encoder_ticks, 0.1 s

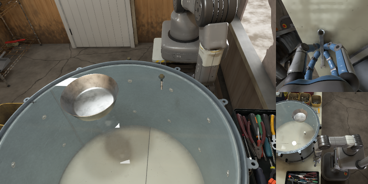R joints -9 68 111 -3 1 69, 322 50 14, 0 0 -100, 54 -84 0, 18, tips 0 -16 123, 15 0 122, 0 15 122, -15 0 122. Torso joints 330. Camera 822 -83 751, -68 -13 -72, -11 99 -8
1943,2821,3314,2017,2057,2833,18,0,-16,123,15,0,122,0,15,122,-15,0,122,330

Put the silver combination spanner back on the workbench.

1942,2820,3315,2015,2056,2834,25,0,-20,123,18,0,123,0,19,123,-19,0,123,330
